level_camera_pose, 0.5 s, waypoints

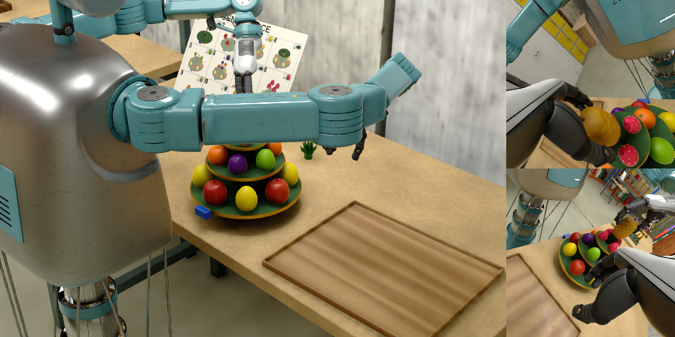R 178 815 1453, -1 100 0, -85 0 52, 42, tips 15 18 124, 21 75 126, 4 75 125. L -35 759 1598, 0 100 1, -3 -1 100, 76, tips 15 -1 124, 21 -92 126, 4 -93 125. Base. Camera 1897, -1 51 86, 100 2 0
R544704613499600500415500552042t500500500i500500500m500500500 L491690650500600501497499600076t500500500i500500500m500500500 B500500500

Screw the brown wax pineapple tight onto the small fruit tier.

Rt500499500 L491690649500600500419500559076t500501500
